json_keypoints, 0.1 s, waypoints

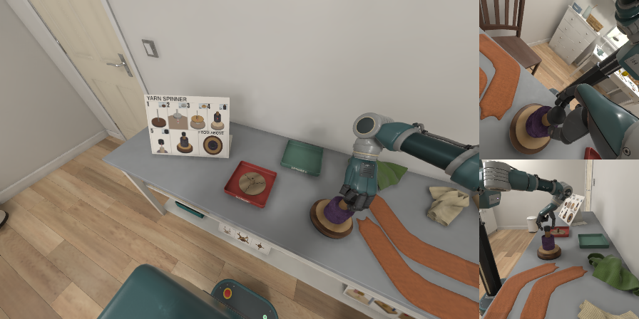R 499 -181 174, 0 -4 -100, -98 -18 0, 44, tips 15 17 124, 24 76 125, 7 76 125, -10 41 66, -21 39 60. Base. Camera 125 31 633, 60 29 -75, 43 -90 0
{"arm": {"points": [498.0, -177.2, 293.7, 530.1, -175.7, 173.7, 467.0, -187.1, 173.8], "thumb": [14.6, 17.2, 124.4], "index": [23.9, 76.3, 125.4], "middle": [6.6, 76.5, 125.1], "ring": [-9.7, 40.6, 65.9], "little": [-21.3, 39.2, 59.8]}, "base": [0.0, 0.0, 0.000]}

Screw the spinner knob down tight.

{"arm": {"points": [498.8, -178.2, 294.0, 527.2, -178.0, 173.9, 470.4, -187.6, 174.3], "thumb": [14.7, 22.2, 124.4], "index": [23.8, 71.3, 125.4], "middle": [6.6, 71.5, 125.1], "ring": [-9.7, 39.9, 65.4], "little": [-20.7, 39.5, 59.3]}, "base": [0.1, -0.1, -0.001]}
